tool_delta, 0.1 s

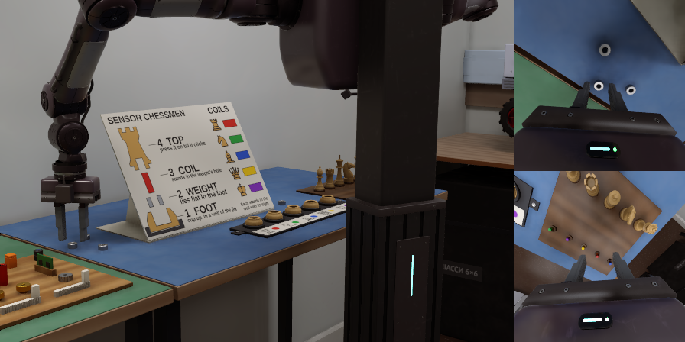R 337 303 2084, 0 100 0, 3 0 100, 50. L -382 407 1497, 0 100 0, 99 0 -11, 34. Base. Camera 429, 0 18 98, 100 0 0

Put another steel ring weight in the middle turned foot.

R500500500 L500500508500500500466 B500500500
